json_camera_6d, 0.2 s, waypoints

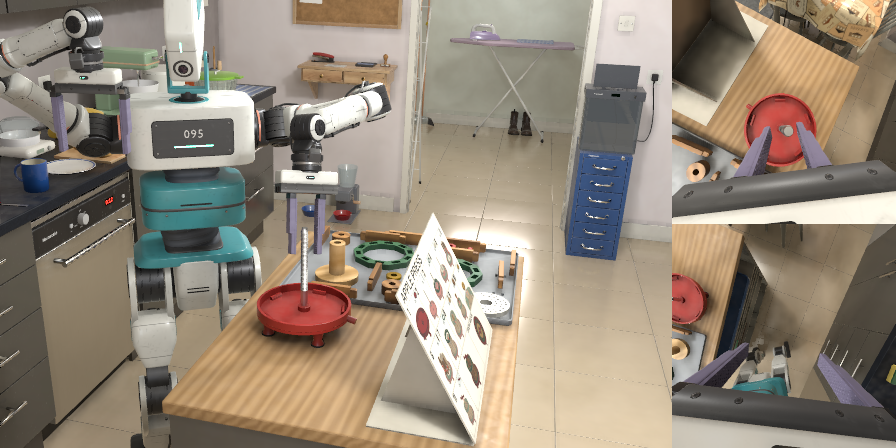R -521 -168 1598, -2 94 35, -100 -5 6, 128. L -67 53 1588, -2 100 1, -93 -2 -37, 46. Base. Camera 1679, 2 -94 -35
{"right": {"position": [-0.521, -0.168, 1.598], "rotation": [-0.070, 0.349, -0.935, -0.997, -0.046, 0.058], "gripper": 0.128}, "left": {"position": [-0.067, 0.053, 1.588], "rotation": [0.369, 0.020, -0.929, -0.929, -0.017, -0.369], "gripper": 0.046}, "base": [0.000, 0.000, 0.000]}

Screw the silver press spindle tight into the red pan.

{"right": {"position": [-0.521, -0.168, 1.598], "rotation": [-0.070, 0.350, -0.934, -0.997, -0.045, 0.058], "gripper": 0.128}, "left": {"position": [-0.067, 0.040, 1.581], "rotation": [0.712, 0.162, -0.683, -0.702, 0.138, -0.699], "gripper": 0.046}, "base": [0.000, 0.000, 0.000]}
